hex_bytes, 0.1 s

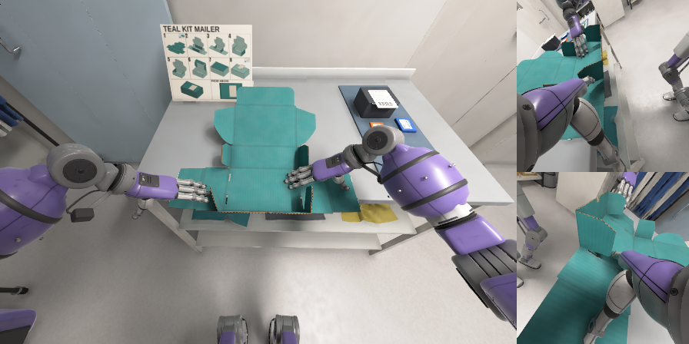R 195 508 300, 8 100 0, -99 8 8, 96, tips 14 -30 114, 26 141 100, 4 155 101, -18 145 97. L -237 465 211, -12 99 -4, -94 -12 -32, 96, tips 18 31 114, 27 -143 97, 5 -154 102, -18 -144 97. Base. Head 0 54. Camera 1326, 0 81 58, 100 0 0

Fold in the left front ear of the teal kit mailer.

8008008008008008000008008008008008008008008008008008008007D77897EE7FE7FF818000800800800800800800800800800800800800800800800800800
